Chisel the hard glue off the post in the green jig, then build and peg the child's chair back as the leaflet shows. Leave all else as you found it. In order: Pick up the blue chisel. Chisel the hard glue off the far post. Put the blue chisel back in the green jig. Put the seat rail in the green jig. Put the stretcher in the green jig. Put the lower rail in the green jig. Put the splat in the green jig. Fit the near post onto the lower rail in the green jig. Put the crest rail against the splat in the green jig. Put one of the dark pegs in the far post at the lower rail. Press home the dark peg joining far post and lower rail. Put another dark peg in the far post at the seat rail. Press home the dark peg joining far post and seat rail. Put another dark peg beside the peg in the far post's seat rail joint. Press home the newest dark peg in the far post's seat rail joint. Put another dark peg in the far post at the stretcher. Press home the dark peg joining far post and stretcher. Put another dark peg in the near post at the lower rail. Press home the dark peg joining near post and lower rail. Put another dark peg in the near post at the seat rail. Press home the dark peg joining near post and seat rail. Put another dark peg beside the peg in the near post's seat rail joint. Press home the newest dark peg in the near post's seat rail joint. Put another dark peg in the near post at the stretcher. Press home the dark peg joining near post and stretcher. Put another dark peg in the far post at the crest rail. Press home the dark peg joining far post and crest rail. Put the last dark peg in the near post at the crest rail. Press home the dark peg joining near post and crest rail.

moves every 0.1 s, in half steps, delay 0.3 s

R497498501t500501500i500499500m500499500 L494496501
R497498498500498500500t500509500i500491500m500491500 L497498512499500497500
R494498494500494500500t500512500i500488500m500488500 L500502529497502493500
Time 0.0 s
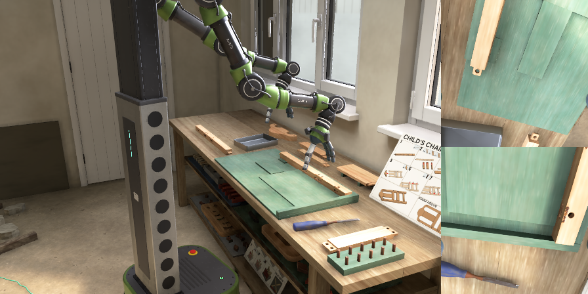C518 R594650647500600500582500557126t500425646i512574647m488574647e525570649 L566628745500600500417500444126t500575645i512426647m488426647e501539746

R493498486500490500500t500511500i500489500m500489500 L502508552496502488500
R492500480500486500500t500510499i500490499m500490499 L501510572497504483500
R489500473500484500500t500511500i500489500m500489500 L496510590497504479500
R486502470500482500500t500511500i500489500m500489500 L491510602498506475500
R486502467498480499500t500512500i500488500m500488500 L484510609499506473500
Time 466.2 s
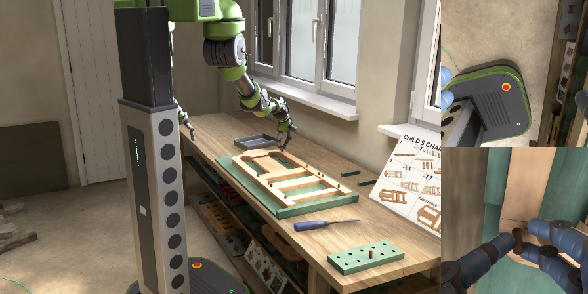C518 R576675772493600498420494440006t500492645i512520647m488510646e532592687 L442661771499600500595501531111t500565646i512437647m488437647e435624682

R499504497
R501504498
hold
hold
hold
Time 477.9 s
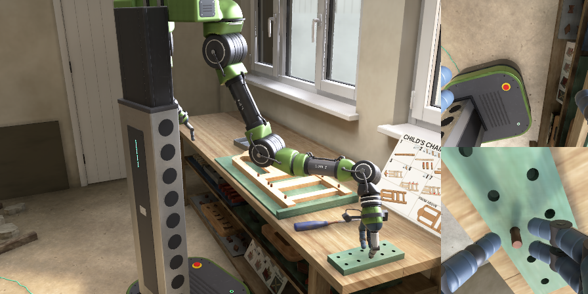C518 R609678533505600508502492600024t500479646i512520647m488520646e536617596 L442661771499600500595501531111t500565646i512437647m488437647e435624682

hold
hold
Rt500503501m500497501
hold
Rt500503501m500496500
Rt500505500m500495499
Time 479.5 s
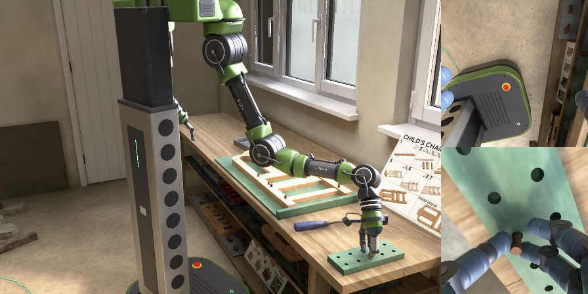C518 R609681533505600508502492600008t500489646i512520647m488510646e537617595 L442661771499600500595501531111t500565646i512437647m488437647e435624682

R497496501
R499494502
R499488502
R500482500
R500476500
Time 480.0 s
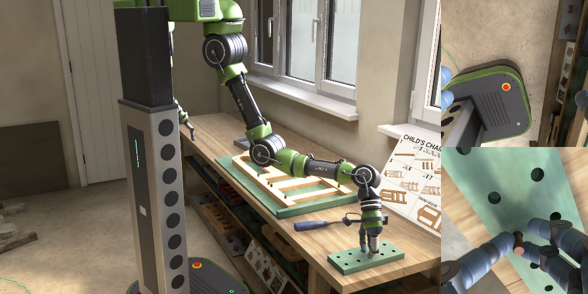C518 R609681533505600508502492600006t500492645i512520647m488511646e537617595 L442661771499600500595501531111t500565646i512437647m488437647e435624682

R499472502
R499468502
R499466502
R497464508500498500500
R495460518500496500500
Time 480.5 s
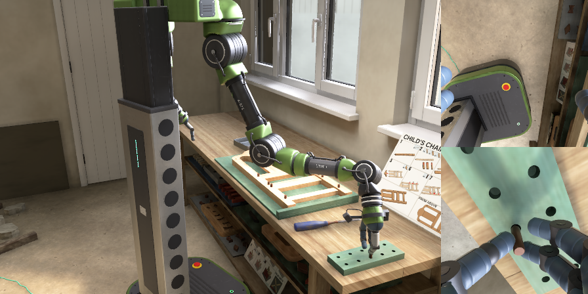C518 R610677533505600508502492600006t500492645i512520647m488511646e537617596 L442661771499600500595501531111t500565646i512437647m488437647e435624682

R489456536502490501500
R482454553500486500500
R475458575500478500500
R473466597500474500500
R470478612502468501500
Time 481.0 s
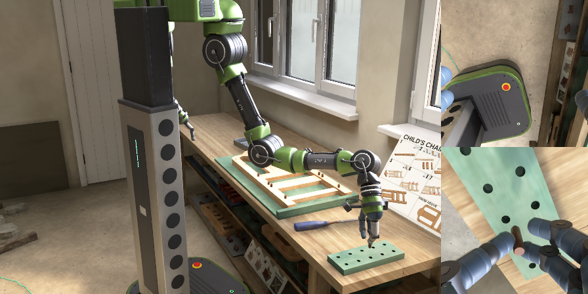C518 R609669536505600508498492600006t500492645i512520647m488511646e535618597 L442661771499600500595501531111t500565646i512437647m488437647e435624682

R470492619502466501500
R469498621503466499500
R467498624503466499500
R467496627503466499500
R467496627500466500500
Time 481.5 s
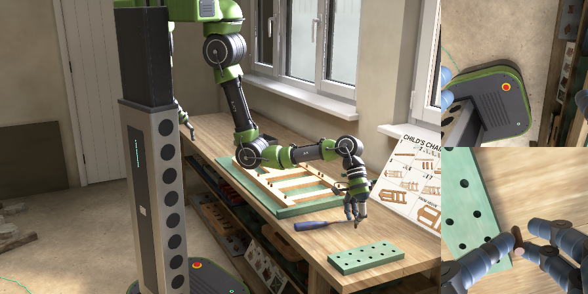C518 R604664557503600508478492597006t500492645i512520647m488511646e524623608 L442661771499600500595501531111t500565646i512437647m488437647e435624682

R467498627500466500500
R466500626502466501500
R464502625503466499500
R461502625503464499500
R458502623503464499500
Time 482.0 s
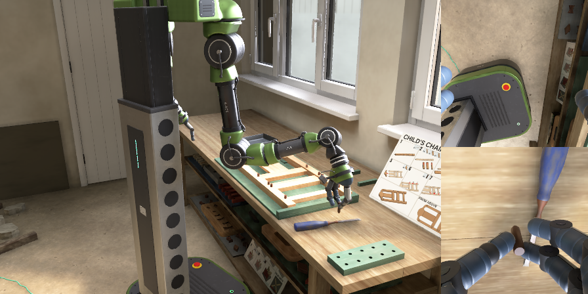C518 R597664584501600509455493589006t500492645i512520647m488511646e509626618 L442661771499600500595501531111t500565646i512437647m488437647e435624682

R455500624502464501500
R453500620502466501500
R455500616503466499500
R456500615503466499500
R454500618503466499500
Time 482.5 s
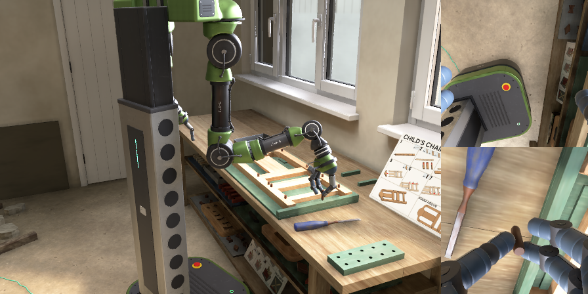C518 R589664611498600509433492574006t500492645i512520647m488511646e495626620 L442661771499600500595501531111t500565646i512437647m488437647e435624682

R451500619502466501500
R451500616502466501500
R450496613502466501500
R447494614503466499500
R445496617504466501500
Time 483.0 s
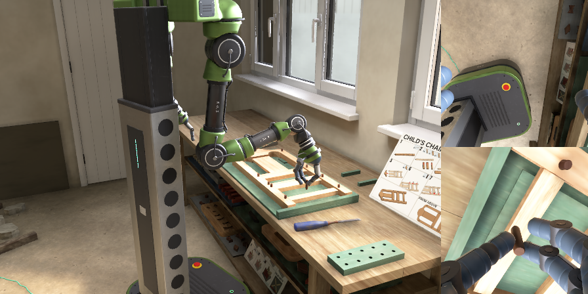C518 R579664635496600508417492555006t500492645i512520647m488511646e487625616 L442661771499600500595501531111t500565646i512437647m488437647e435624682

R448498616503464502500
R448500616502464501500
R446502615502466501500
R442504615502466501500
R440500614502466501500
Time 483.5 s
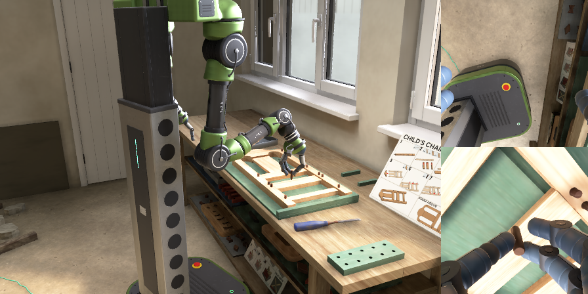C518 R568664660494600507406492533006t500492645i512520647m488511646e488625610 L442661771499600500595501531111t500565646i512437647m488437647e435624682

R438500613502466501500
R437498614502466501500
R436498613503466502500
R437498614503466502500
R437498612502466501500
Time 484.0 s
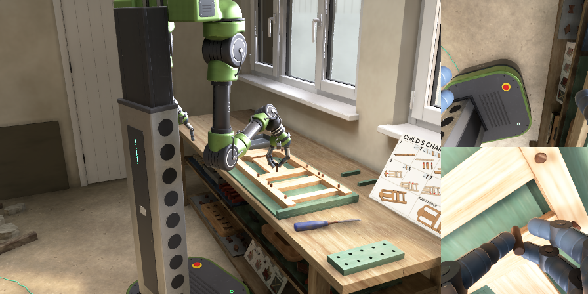C518 R557664681493600505401492511006t500492645i512520647m488511646e496626611 L442661771499600500595501531111t500565646i512437647m488437647e435624682

R435498610502466501500
R432498608502466501500
R431498605502466501500
R430498603502466501500
R430496603502466501500
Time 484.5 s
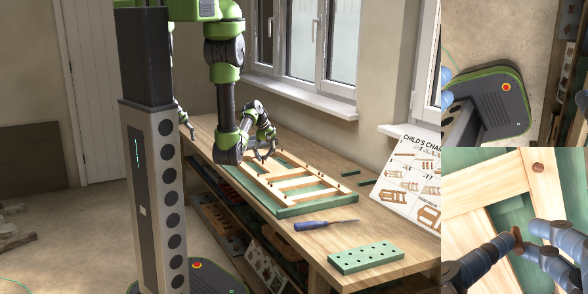C518 R542664707491600503402492483006t500492645i512520647m488511646e502627621 L442661771499600500595501531111t500565646i512437647m488437647e435624682

R430496603502466501500
R430498603502466501500
R434506598503468499500
R438518588503472499500
R446526575502476501500
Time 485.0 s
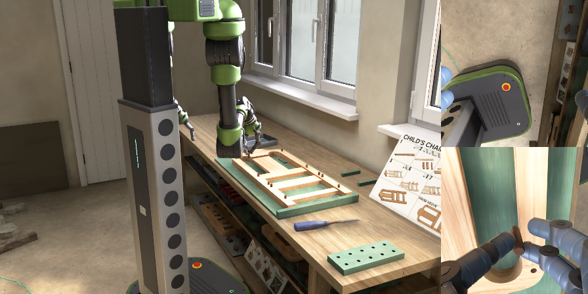C518 R528664729490600501409492459006t500492645i512520647m488511646e505625636 L442661771499600500595501531111t500565646i512437647m488437647e435624682

R457530558502482501500
R472524539502486501500
R484514521
R493504507
hold
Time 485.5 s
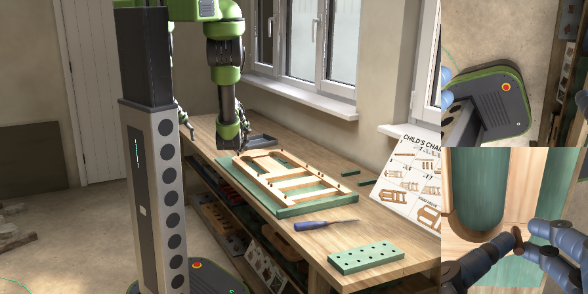C518 R516668746490600499418492443006t500492645i512520647m488511646e503622650 L442661771499600500595501531111t500565646i512437647m488437647e435624682

hold
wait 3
R502498497
R502500494
hold
hold
